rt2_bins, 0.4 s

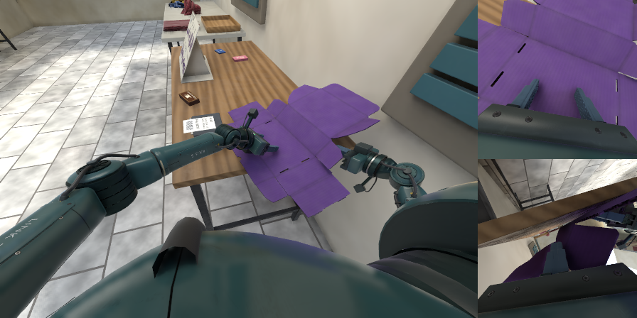R 437 -425 837, 91 33 -25, -31 94 14, 0. L 539 -242 805, 30 -77 -56, -93 -37 2, 70. Base. Head -14 49. Camera 103 -20 1254, 64 -16 -75, -25 -97 0

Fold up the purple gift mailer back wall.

0 124 151 140 139 166 160 255 128 128 128 128 128 128 92 128 128 128 128 128
